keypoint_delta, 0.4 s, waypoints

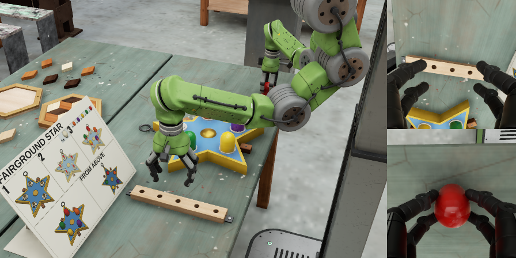R 321 904 1616, 0 100 0, -34 0 -94, 36, tips 19 -25 147, 18 27 147, -18 28 147, -18 -25 147. L -54 766 888, 0 100 0, -98 0 21, 69, tips 19 42 147, 18 -43 147, -18 -42 147, -18 43 146. Base. Camera 941, 0 57 82, 100 0 0

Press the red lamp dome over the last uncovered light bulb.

R500500501493500481506500517t499530485i500459480m500459480r500540478 L500500500504501498495500500t500500500m500499500r500500500 B500500500
